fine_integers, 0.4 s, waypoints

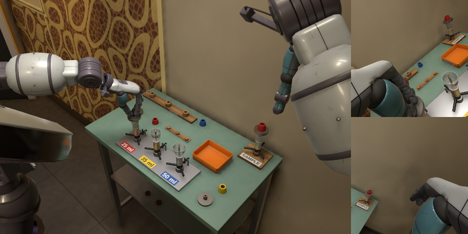R 678 -143 545, 0 0 -100, 100 0 0, 119, tips 21 -13 152, 30 130 154, 6 130 155. L 613 464 175, 5 -3 -100, -99 10 -5, 0, tips 23 -46 154, 34 -65 155, 9 -67 154. Base. Camera 120 -386 934, 50 59 -63, 75 -66 -2
67755,-14304,54480,-22209,-22199,1,11900,2128,-1350,15194,2995,12959,15360,574,13025,15452,61257,46362,17465,-20897,23158,-853,36,2294,-4551,15358,3437,-6509,15499,901,-6744,15447,0,0,0

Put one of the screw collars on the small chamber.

67848,-14247,54473,-22220,-22206,-1,11900,2126,-1344,15195,2996,12954,15362,572,13023,15453,61229,46618,17468,-14616,27764,-1069,0,2183,-5168,15191,3264,-6246,15378,903,-6570,15355,-1,-1,-3
